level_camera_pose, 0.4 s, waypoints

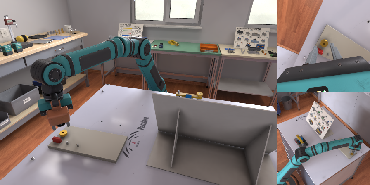R -310 456 581, 0 100 0, 88 0 47, 42. Base. Camera 520, 0 47 88, 100 0 0
R423614395500600500588500547042 B500500500

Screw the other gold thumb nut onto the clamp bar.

R423622395
